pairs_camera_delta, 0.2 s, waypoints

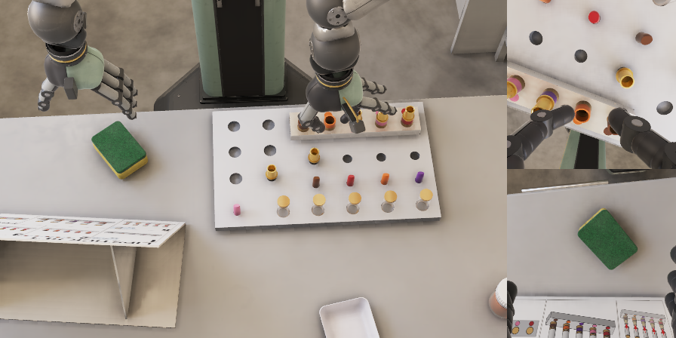R -280 -113 1391, 2 46 89, 100 -3 0, 126, tips 0 -75 145, 23 74 147, 0 74 147, -23 74 147. L 138 -83 1439, 7 44 90, -94 33 -9, 28, tips 0 24 145, 23 -100 131, 0 -22 147, -23 -101 131. Base. Camera 2255, -2 -46 -89

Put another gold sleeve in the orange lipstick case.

R: position x=+0 y=+0 z=+0 rotation rx=-0.1 ry=+0.0 rz=-0.1 | L: position x=-20 y=+23 z=+7 rotation rx=-0.2 ry=+3.0 rz=+6.5 grip=+1 thumb thumb_x=+0 thumb_y=+0 thumb_z=+0 index index_x=+0 index_y=-1 index_z=-1 middle middle_x=+0 middle_y=+0 middle_z=+0 ring ring_x=+0 ring_y=-2 ring_z=-2 | base forward=+0 left=+0 turn_left=+0.0
